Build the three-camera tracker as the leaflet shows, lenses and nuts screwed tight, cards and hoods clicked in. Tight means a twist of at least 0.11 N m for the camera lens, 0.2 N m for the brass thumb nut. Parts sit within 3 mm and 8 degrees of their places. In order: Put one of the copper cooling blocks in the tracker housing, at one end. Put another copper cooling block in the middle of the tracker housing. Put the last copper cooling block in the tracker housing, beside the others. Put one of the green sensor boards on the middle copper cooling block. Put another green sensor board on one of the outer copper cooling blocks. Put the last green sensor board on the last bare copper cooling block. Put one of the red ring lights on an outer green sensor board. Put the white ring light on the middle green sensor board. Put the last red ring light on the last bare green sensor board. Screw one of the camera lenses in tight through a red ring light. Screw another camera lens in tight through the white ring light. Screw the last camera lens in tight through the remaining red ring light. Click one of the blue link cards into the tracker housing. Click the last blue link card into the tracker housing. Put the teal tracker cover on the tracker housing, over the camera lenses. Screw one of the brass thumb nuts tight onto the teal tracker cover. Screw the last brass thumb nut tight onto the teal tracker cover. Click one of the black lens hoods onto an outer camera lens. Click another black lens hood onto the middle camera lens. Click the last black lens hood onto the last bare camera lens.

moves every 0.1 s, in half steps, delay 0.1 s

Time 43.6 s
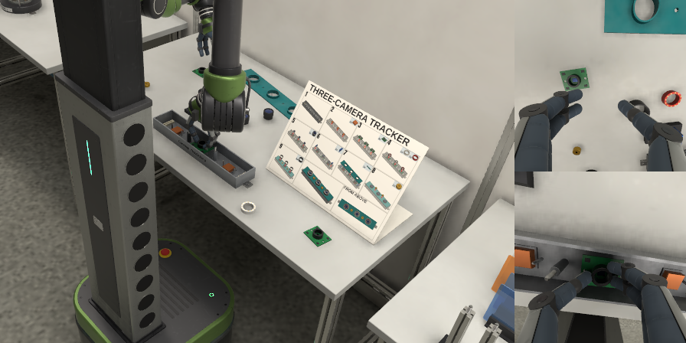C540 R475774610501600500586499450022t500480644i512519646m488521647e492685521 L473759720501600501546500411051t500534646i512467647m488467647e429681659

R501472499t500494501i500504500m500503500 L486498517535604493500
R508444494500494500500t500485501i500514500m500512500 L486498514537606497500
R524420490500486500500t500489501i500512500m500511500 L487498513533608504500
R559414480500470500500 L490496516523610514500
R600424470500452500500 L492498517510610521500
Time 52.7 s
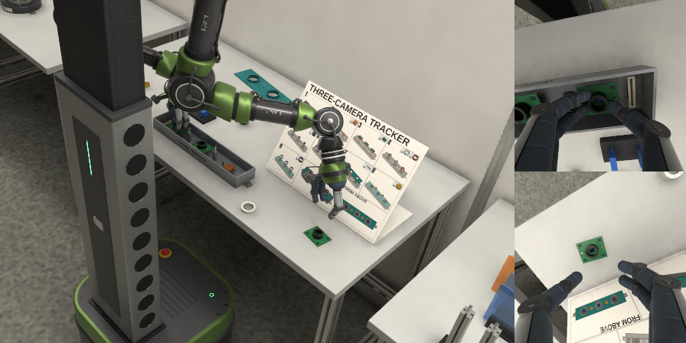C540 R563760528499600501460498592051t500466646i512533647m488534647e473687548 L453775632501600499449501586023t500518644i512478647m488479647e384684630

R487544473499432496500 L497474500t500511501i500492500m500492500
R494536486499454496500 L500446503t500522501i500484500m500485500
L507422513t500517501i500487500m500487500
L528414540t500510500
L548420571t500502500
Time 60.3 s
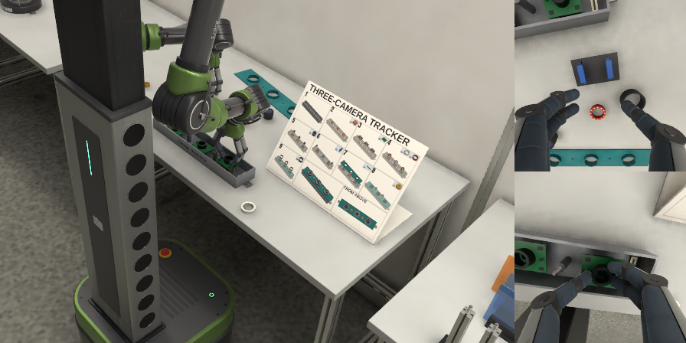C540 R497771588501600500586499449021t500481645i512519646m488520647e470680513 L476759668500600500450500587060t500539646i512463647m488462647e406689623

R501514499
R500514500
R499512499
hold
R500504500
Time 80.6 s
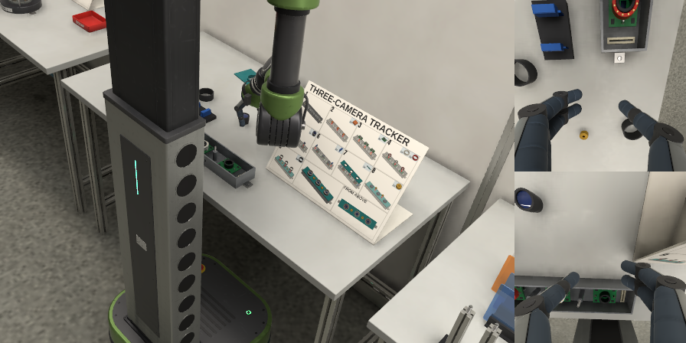C540 R514758609500600500579500439059t500462645i512537646m488538647e524688514 L436759665500600500421500439052t500535645i512466646m488466647e447688592

R574496652501520499500
R594496638501522499500
R622496604501522499500
R646496568501522499500
R663498529501522499500
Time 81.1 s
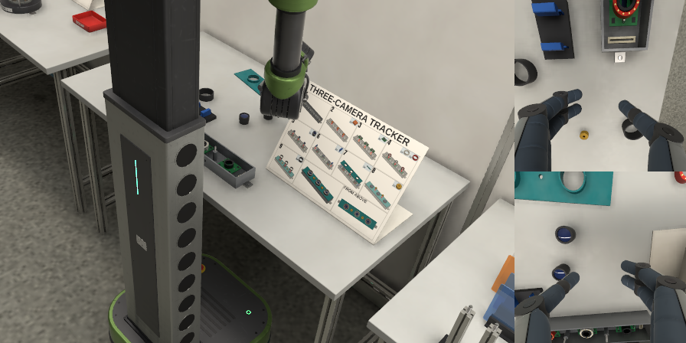C540 R534757641499600499569500427059t500462645i512537646m488538647e528688543 L436759666500600500421500439052t500535645i512466646m488466647e447688592

R670498502501522499500
R671498478501522499500
R669502465500520497500
R664514459500518497500
R651532458500516497500
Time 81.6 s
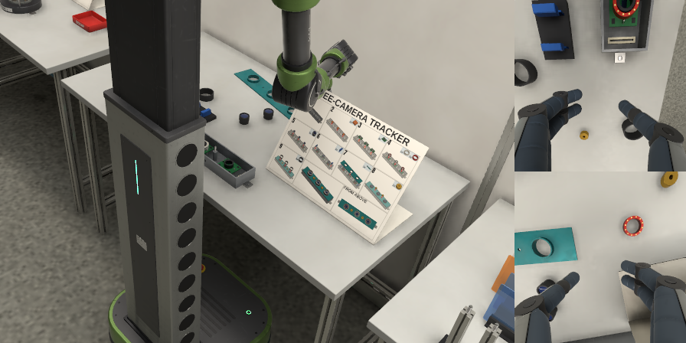C540 R568758641499600500557500418059t500462645i512537646m488538647e536686552 L436759666500600500421500439052t500535645i512466646m488466647e447688592

R614552467500514497500
R573562477500510497500
R537548486
hold
hold
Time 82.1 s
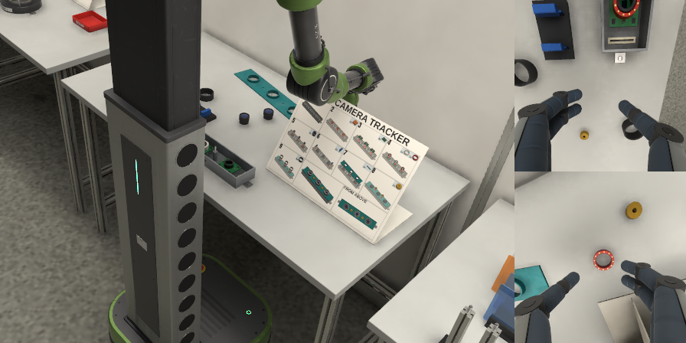C540 R588768636500600500550500413059t500462645i512537646m488538647e546683556 L436759666500600500421500439052t500535645i512466646m488466647e447688592

hold
R499500499500500500500
hold
hold
R499498499
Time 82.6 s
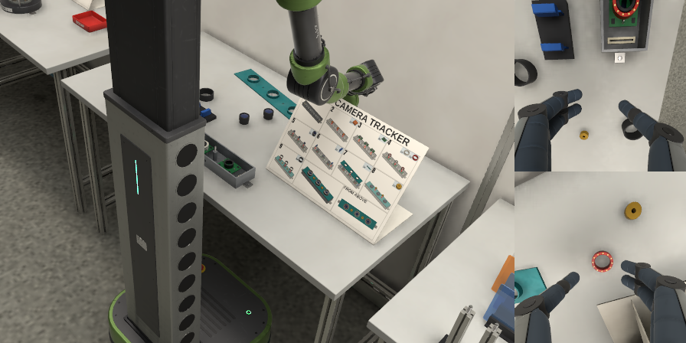C540 R588768635500600500550500413059t500462645i512537646m488538647e546683556 L436759666500600500421500439052t500535645i512466646m488466647e447688592

hold
R497502497t500504500i500496500m500496500
R500520497t500505500i500495500m500495500
R501540496t500505500i500495500m500495500
R504552496t500505500i500495500m500495500
R503554494t500505500i500495500m500494500
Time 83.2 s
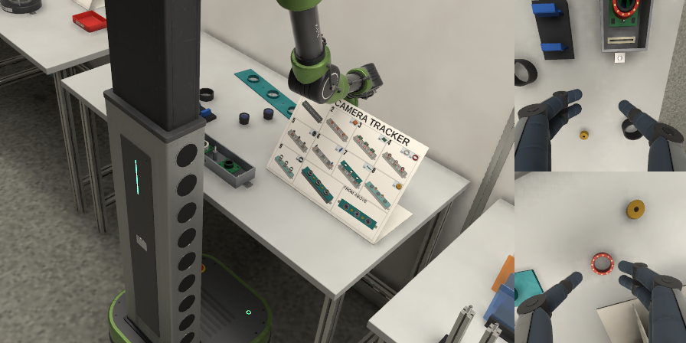C540 R588772635500600500550500413050t500466645i512533647m488533647e547682557 L436759666500600500421500439052t500535645i512466646m488466647e447688592

R501546496t500505500i500495500m500494499
R500534497t500505500i500495500m500494499
Rt500505500i500495500m500494500
Rt500505500i500495500
R497506497t500499500i500495500m500501500
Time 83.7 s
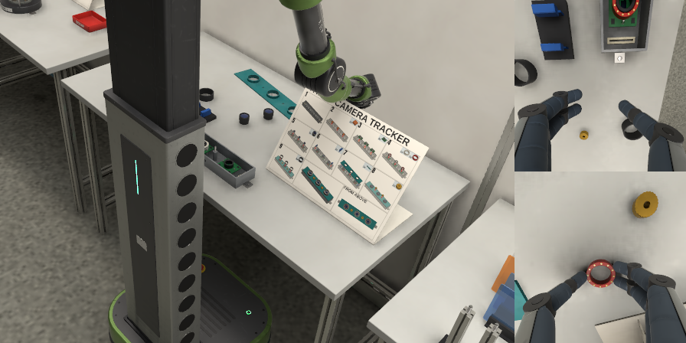C540 R589780635500600500550500413036t500473645i512526647m488526647e551680562 L436759665500600500421500439052t500535645i512466646m488466647e447687592

Rt500502499i500499499m500498499
Rt500506499i500497499m500495499
Rt500509498i500496499m500493499
Rt500507498i500496499m500495499
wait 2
R496490496t500506499i500495499m500494499
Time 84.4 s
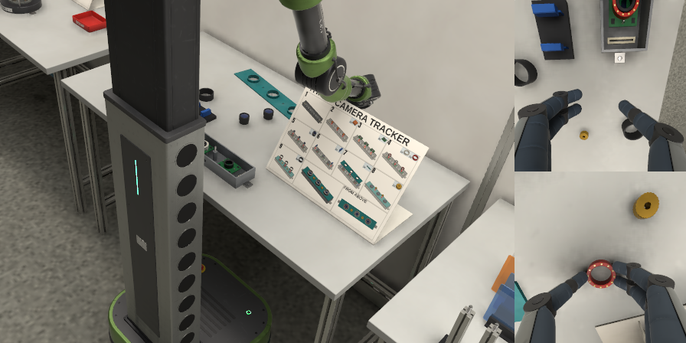C540 R589780635501600500550500413035t500474645i512525646m488526647e551679562 L436759666500600500421500439052t500535645i512466646m488466647e447688592

R496474496
R491446497500490500500
R480420500500476500500m500494498
R449400512500456500500t500507498
R414400525500440500500t500508498i500494499m500493498
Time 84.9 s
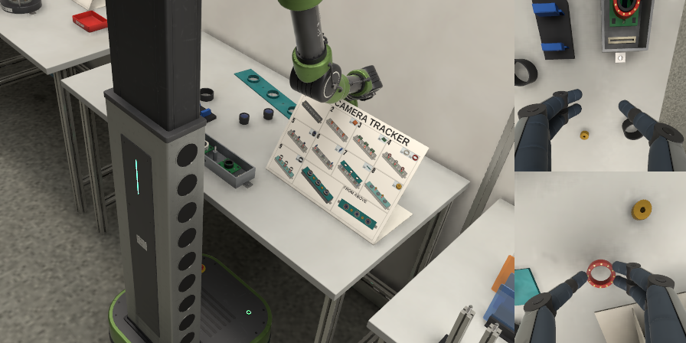C540 R588773636500600500554500416035t500474645i512525646m488525647e548682558 L436759666500600500421499439052t500535645i512466646m488466647e447688592

R379426535499428501500
R355456539499422501500t500508498
R340480525499424501500
R333492507499428501500
R332498480499438501500
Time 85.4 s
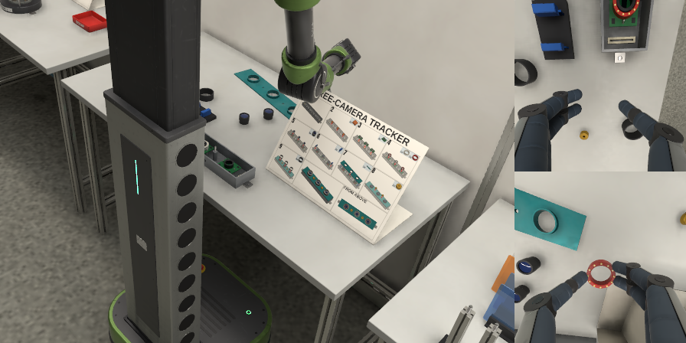C540 R561759642501600500589499455034t500474645i512525647m488525646e540683558 L436759666500600500421499439052t500535645i512466646m488466647e447688592

R336498459500448500500
R340500437500464500500
R347500422
R355502408500498503500
R364500396500512503500
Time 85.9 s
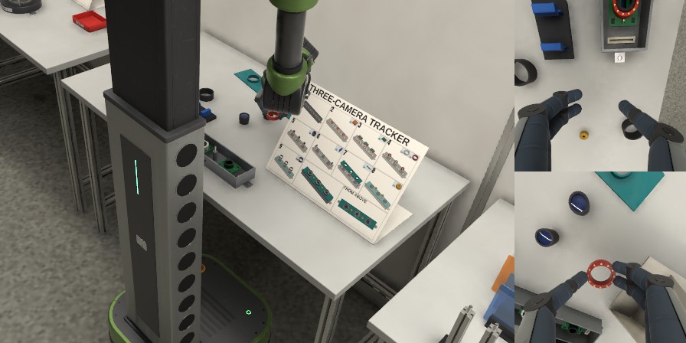C540 R528759632502600500598498483034t500474645i512525647m488525646e529687548 L436759666500600500421500439052t500535645i512466646m488466647e447688592

R378500382500526503500
R390500369499536501500
R409502356499542501500
R426508351501544501500
R444526360501542501500
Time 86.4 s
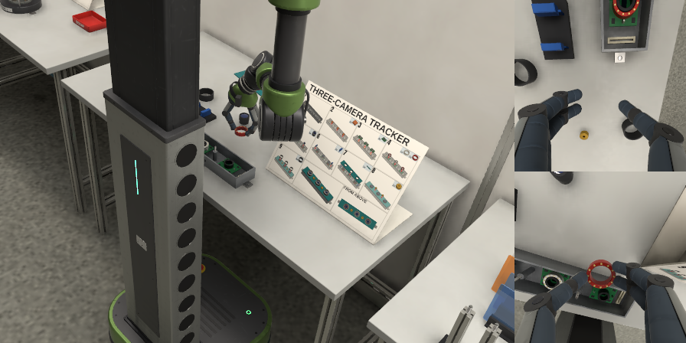C540 R505759610502600499594498466034t500474645i512525647m488525646e526688520 L436759666500600500421500439052t500535645i512466646m488466647e447688592

R457544381501538501500
R474554421500526503500
R486554458501516501500
R494538483
hold
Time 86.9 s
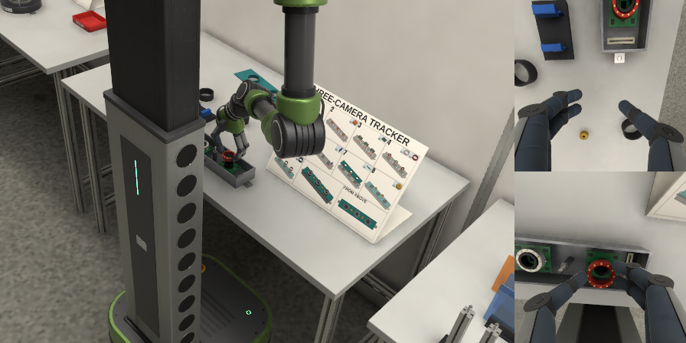C540 R497767588501600499583498444034t500474645i512525647m488525646e534684501 L436759665500600500421500439052t500535645i512466646m488466647e447688592

hold
hold
hold
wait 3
R501500499
hold
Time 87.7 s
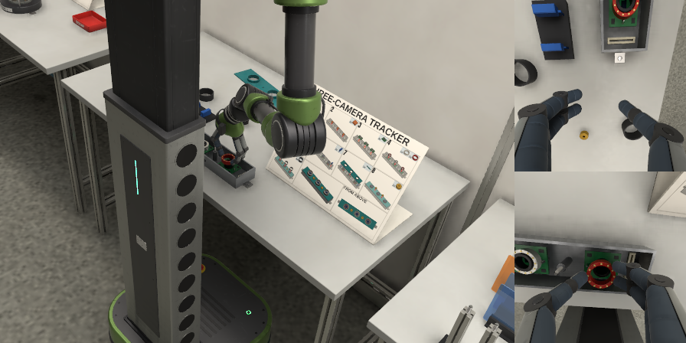C540 R497770588501600499582499443034t500474645i512525647m488525646e534684501 L436759666500600500421500439052t500535645i512466646m488466647e447688592

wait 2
R500506497499500501500
R500512497
R500516497
R501516499
R501516499
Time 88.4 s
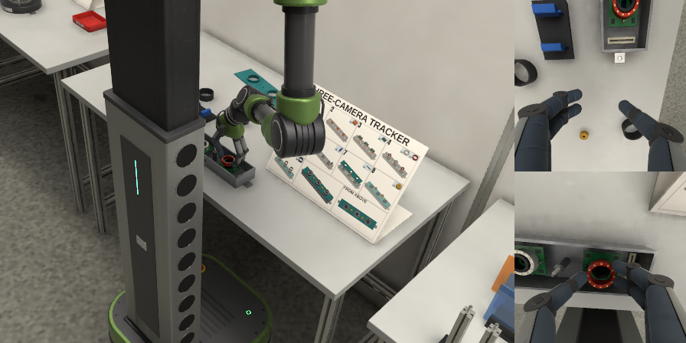C540 R497771587501600499582499443034t500474645i512525647m488525646e534684501 L436759666500600500421500439052t500535645i512466646m488466647e447688592

R500518500
R499514499
hold
hold
hold
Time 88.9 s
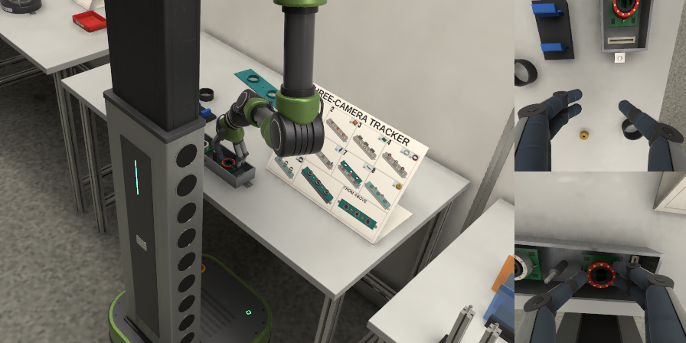C540 R497774587501600499582499443034t500474645i512525647m488525646e533684502 L436759666500600500421500439052t500535645i512466646m488466647e447688592

Rt500506499i500495499m500495499
R499502499t500502500i500498500m500498500
R499500499t500499500i500501500m500501500
R499496499t500498500i500502500m500502500
R499486499t500497500i500503500m500503500
R500472500t500496500i500504500m500504500
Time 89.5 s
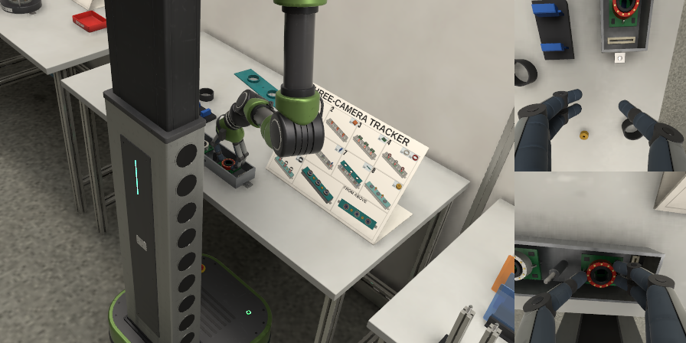C540 R497774587500600499582499443038t500472645i512527647m488527647e533684502 L436759666500600500421500439052t500535645i512466646m488466647e447688592

R506442508500498500500t500494500i500507500m500506500
R516414521
R540408553500496500500
R564418586500494500500t500498500m500502500
R584442614500492500500
